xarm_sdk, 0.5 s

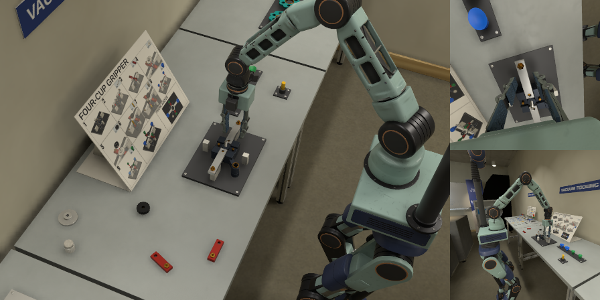R 515 -81 73, 0 0 -100, -100 1 0, 44. Base. Camera 110 1099 1424, 22 -61 -76, -92 -38 4
arm.set_servo_cartesian([515.3, -80.6, 73.3, -180.0, 0.1, -90.7])
arm.set_gripper_position(271)
base.move(0.0, 0.0, 0.0)

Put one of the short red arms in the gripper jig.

arm.set_servo_cartesian([503.4, -34.5, 129.9, -180.0, 0.2, -90.7])
base.move(0.0, -0.1, 0.0)
